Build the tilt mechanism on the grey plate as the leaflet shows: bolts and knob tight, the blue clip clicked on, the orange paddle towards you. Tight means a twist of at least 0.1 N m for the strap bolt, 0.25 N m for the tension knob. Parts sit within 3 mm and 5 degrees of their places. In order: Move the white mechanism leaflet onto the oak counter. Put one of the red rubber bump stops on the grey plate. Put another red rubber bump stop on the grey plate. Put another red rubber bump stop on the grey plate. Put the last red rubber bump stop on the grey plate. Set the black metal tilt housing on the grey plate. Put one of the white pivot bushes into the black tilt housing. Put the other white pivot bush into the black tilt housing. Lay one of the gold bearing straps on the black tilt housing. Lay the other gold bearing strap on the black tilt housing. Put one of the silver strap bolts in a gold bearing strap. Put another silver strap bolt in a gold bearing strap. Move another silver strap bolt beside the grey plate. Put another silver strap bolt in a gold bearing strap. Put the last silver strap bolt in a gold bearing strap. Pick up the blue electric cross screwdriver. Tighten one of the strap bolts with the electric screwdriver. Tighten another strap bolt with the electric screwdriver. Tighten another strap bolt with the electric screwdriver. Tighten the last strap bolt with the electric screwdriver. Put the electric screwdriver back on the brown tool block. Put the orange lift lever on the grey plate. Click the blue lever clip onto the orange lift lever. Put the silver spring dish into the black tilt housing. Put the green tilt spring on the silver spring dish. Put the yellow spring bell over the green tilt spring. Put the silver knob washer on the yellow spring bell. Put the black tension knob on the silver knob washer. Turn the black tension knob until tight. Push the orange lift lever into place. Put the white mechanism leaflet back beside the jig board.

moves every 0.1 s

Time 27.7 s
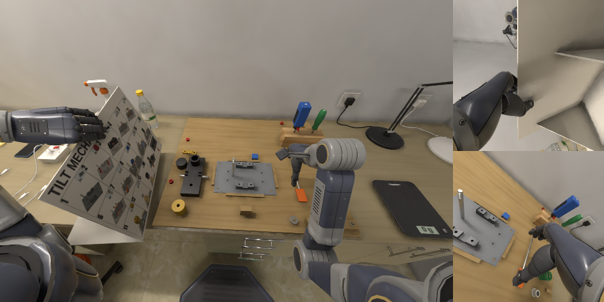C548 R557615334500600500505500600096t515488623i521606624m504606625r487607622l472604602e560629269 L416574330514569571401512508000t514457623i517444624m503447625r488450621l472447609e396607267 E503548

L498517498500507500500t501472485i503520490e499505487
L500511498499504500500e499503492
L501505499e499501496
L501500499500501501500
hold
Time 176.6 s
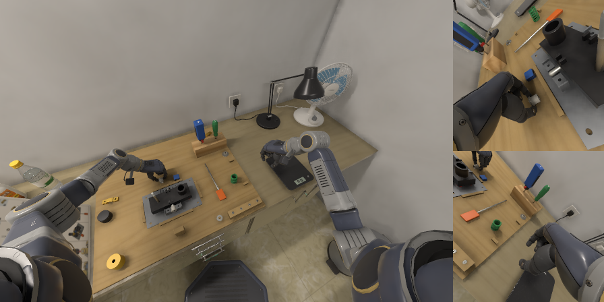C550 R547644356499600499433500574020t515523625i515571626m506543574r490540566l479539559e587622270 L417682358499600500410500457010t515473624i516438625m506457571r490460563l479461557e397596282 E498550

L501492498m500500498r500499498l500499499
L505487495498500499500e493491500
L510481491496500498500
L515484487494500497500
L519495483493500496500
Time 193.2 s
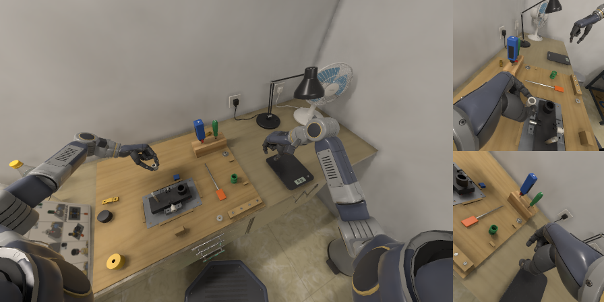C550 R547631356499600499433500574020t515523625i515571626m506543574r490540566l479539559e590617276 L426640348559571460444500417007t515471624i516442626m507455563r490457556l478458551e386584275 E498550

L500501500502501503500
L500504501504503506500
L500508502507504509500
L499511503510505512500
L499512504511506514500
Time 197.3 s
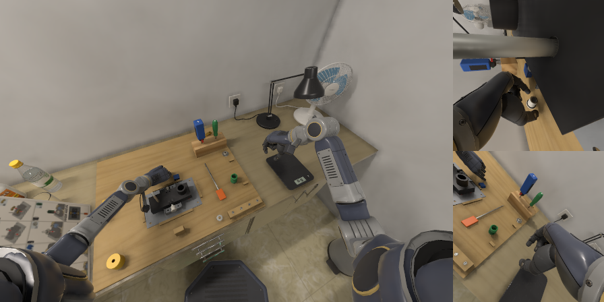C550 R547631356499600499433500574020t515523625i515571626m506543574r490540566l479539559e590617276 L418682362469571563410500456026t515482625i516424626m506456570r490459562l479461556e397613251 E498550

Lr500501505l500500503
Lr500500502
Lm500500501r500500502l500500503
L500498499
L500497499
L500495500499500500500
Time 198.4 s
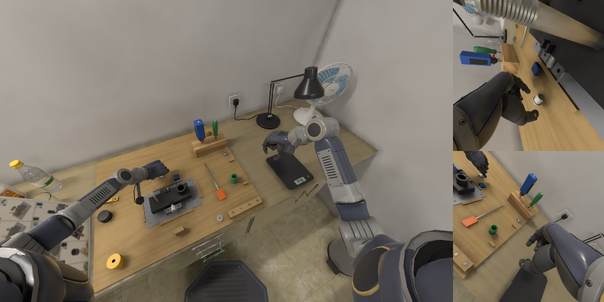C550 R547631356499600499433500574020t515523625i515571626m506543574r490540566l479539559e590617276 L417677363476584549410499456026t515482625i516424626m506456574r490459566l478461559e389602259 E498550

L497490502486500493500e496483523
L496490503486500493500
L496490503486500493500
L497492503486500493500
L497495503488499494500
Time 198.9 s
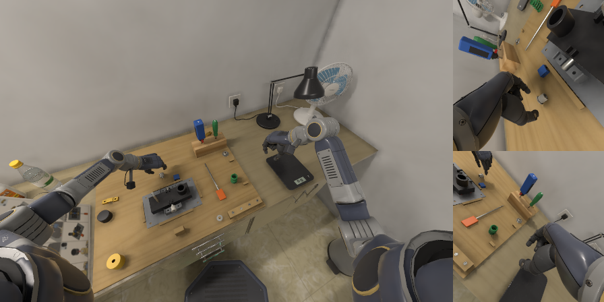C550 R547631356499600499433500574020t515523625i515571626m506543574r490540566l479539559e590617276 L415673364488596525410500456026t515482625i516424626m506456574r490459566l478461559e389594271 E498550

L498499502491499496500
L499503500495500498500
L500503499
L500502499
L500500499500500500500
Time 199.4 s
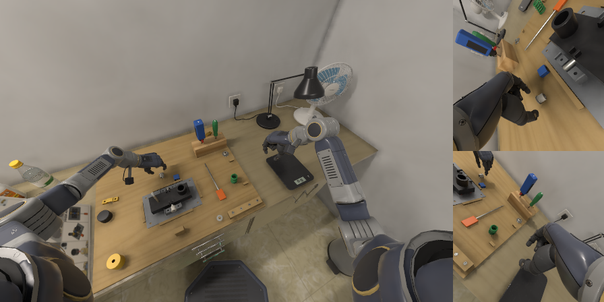C550 R547631356499600499433500574020t515523625i515571626m506543574r490540566l479539559e590617276 L414674364490598519410500456026t515482625i516424626m506456574r490459566l478461559e391594275 E498550

hold
hold
L503505499
L505510499500499500500
L505512500
L502512500
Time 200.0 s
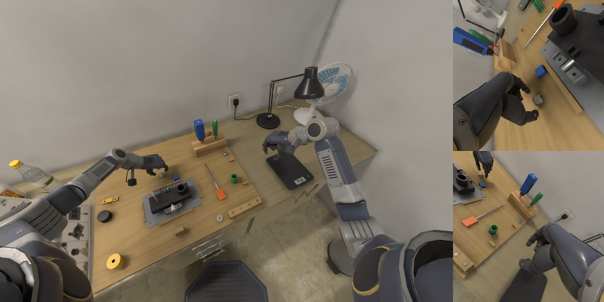C550 R547631356499600499433500574020t515523625i515571626m506543574r490540566l479539559e590617276 L416678364491598518410500455026t515482625i516424626m506456574r490459566l478461559e393596276 E498550

L501511500
L501509499e505503505
L500504499e503500504
Le501500502
hold
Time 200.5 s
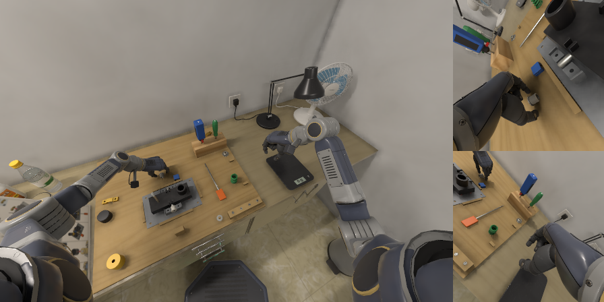C550 R547631356499600499433500574020t515523625i515571626m506543574r490540566l479539559e590617276 L416682365491598518411500455026t515482625i516424626m506456574r490459566l478461559e395597278 E498550

hold
hold
hold
Lt500494500i500507500
hold
Li500508500
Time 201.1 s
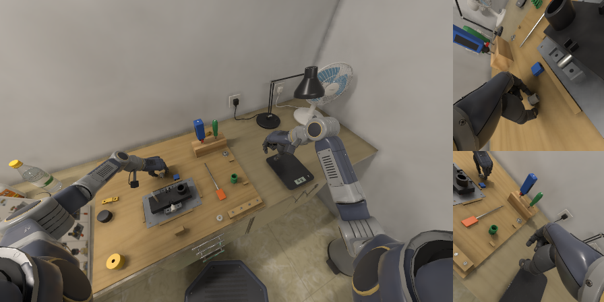C550 R547631356499600499433500574020t515523625i515571626m506543574r490540566l479539559e590617276 L416682365490598518411500455019t515477625i516430626m506456574r490459566l478461559e395597277 E498550

Lt500495500i500508499
Lt500496500i500507499
Lt500495500i500507500
Lt500495500i500505500
Lt500498499i500501499
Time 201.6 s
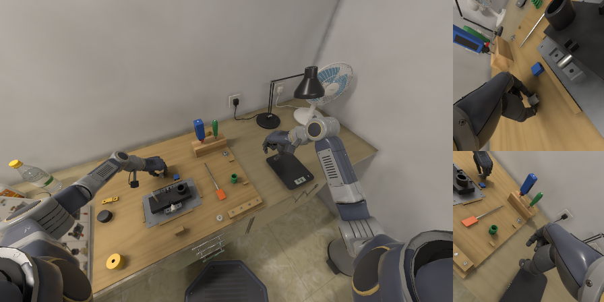C550 R547631356499600499433500574020t515523625i515571626m506543574r490540566l479539559e590617276 L416682365490598518411500455010t515472625i516437626m506456574r490459566l478461559e395597277 E498550

Lt500495499i500504498m500500499r500500498l501500499
Lm500500497r500500497l501500498
Lt500494499i500506499l501500497
Lm500500497r500500497
L501495499
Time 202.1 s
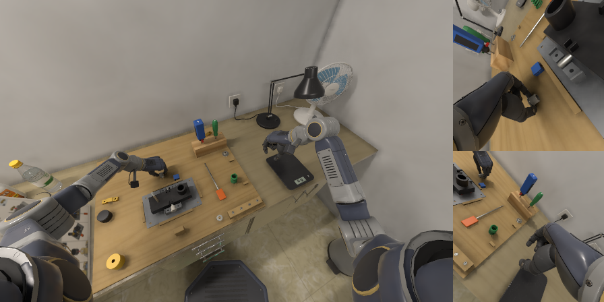C550 R547631356499600499433500574020t515523625i515571626m506543574r490540566l479539559e590617276 L416682365490598518411500455010t515472625i515438626m506456571r490460563l479461556e395597277 E498550

L502490498500500499500m500500497r500499498l500499499
L505485492498500499500
L512480483496500498500
L518484475494500497500e486488488
L522497468493501497500e491495488
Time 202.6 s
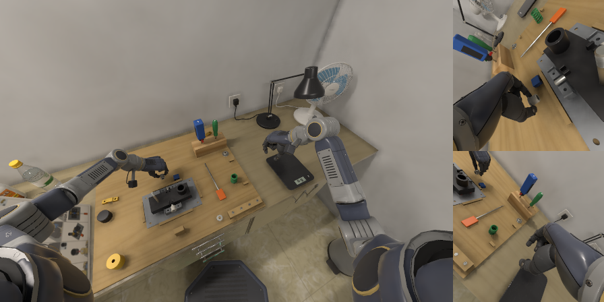C550 R547631356499600499433500574020t515523625i515571626m506543574r490540566l479539559e590617276 L422675357494599512410500456010t515472625i515438626m506456568r490459561l479460555e390593273 E498550

L520506471494501497500e496500490
L514508481e499503495
L507506491498500499500
L503503496
hold
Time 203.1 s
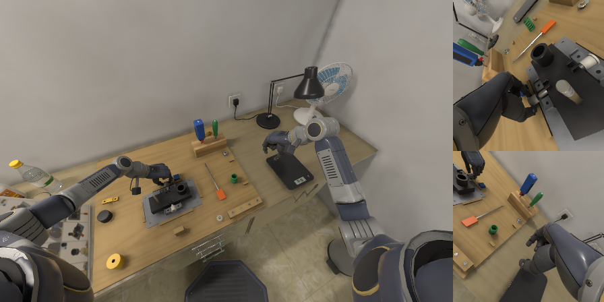C550 R547631356499600499433500574020t515523625i515571626m506543574r490540566l479539559e590617276 L427678349496600507410500456010t515472625i515438626m506456568r490459561l479460555e388594269 E498550

hold
hold
L501499499500502500500
L502499498500504500500
L502499497500505499500
L502499496501504499500
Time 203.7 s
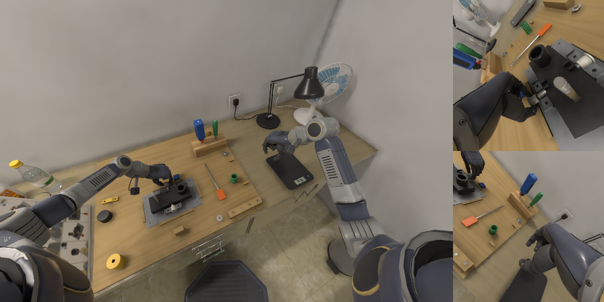C550 R547631356499600499433500574020t515523625i515571626m506543574r490540566l479539559e590617276 L428678349498600507408501461010t515472625i515438626m506456568r490459561l479460555e389594270 E498550

L503499495
L503499494
L502499494
L502499495
L502499495
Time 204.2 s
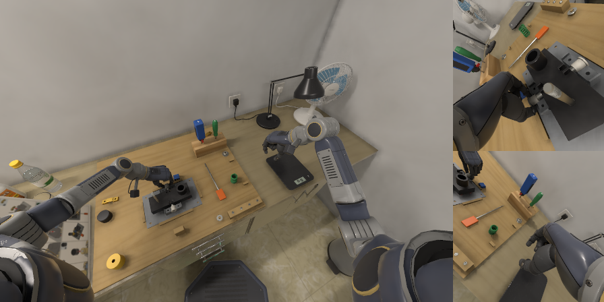C550 R547631356499600499433500574020t515523625i515571626m506543574r490540566l479539559e590617276 L429678346498600508408501462010t515472625i515438626m506456568r490459561l479460555e388594268 E498550

L502499496
L501499497
hold
hold
hold
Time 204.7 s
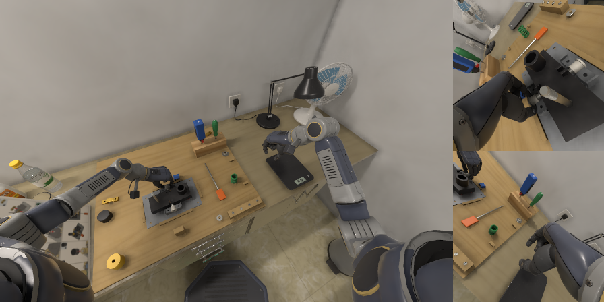C550 R547631356499600499433500574020t515523625i515571626m506543574r490540566l479539559e590617276 L429678346498600508408501462010t515472625i515438626m506456568r490459561l479460555e388594267 E498550

hold
hold
hold
hold
Lt500497499i500503499
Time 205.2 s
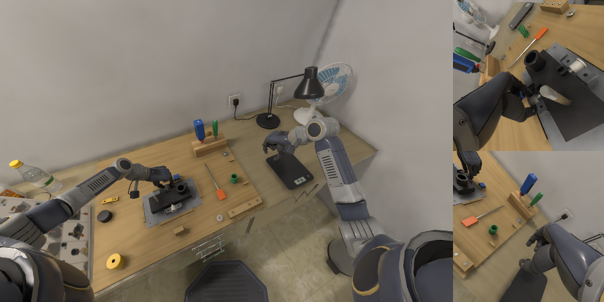C550 R547631356499600499433500574020t515523625i515571626m506543574r490540566l479539559e590617276 L429678346498600508408501462010t515472625i515438626m506456568r490459561l479460555e388594267 E498550

Lt499500500i500501500
Lt500502500i500498500
Lt500503500i500497500
Lt501504500i500496500
Lt500505500i499493500m500500502r500500501l500500501
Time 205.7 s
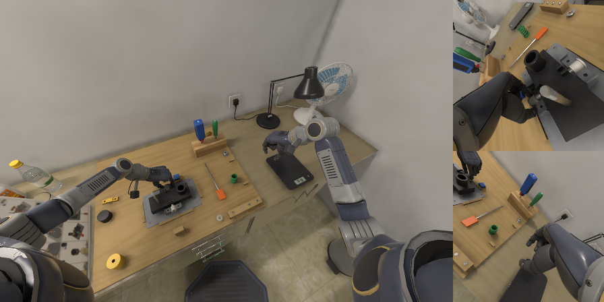C550 R547631356499600499433500574020t515523625i515571626m506543574r490540566l479539559e590617276 L429678346498600508408501462016t515476625i515434626m506456568r490459561l479460555e388594267 E498550

Lt500502500r500500502l500500502
Li500496500m500500502l500501503
Lm500500502r500500502
Lm500500502r500500502
L499500501m500500502l500500501
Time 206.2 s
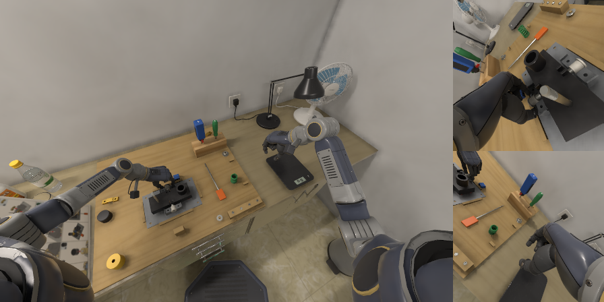C550 R547631356499600499433500574020t515523625i515571626m506543574r490540566l479539559e590617276 L429678346498600508408501462020t515477625i515429626m506456572r490459565l479461559e388594267 E498550

L498500504m500500502r500501501
L496499505m500500502r500501501
L494499504m500500502
L492499500
L491500496
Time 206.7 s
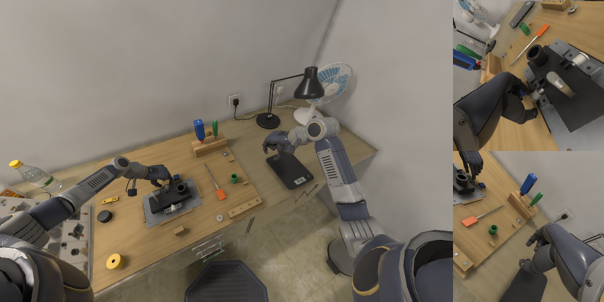C550 R547631356499600499433500574020t515523625i515571626m506543574r490540566l479539559e590617276 L426678347498600508408501462020t515477625i515429626m506456574r491460566l478461559e388595268 E498550

L493500494
L498499493e497496498
L501499493e497496499
L502499494e498498499
L503500495e500501499
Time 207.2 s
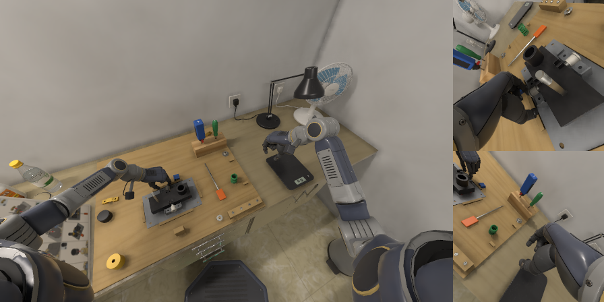C550 R547631356499600499433500574020t515523625i515571626m506543574r490540566l479539559e590617276 L425678345498600508408501462020t515477625i515429626m506456574r491460566l478461559e387594266 E498550

Le501501500
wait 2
Li500501499
hold
L501498499
L500495501
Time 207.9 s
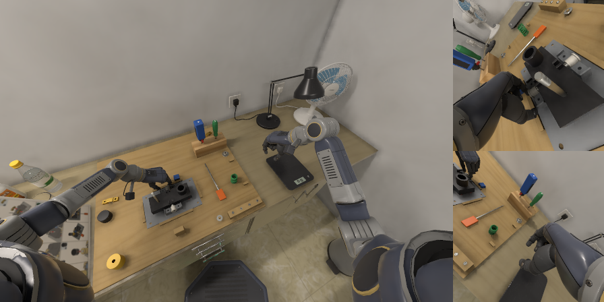C550 R547631356499600499433500574020t515523625i515571626m506543574r490540566l479539559e590617276 L425678344498600508408501462019t515477625i515429625m506456574r491460566l478461559e387594265 E498550

L498491502500499501500
L496486503499495500500
L494484502499491499500
L493485500499486499500
L493488497499483499500
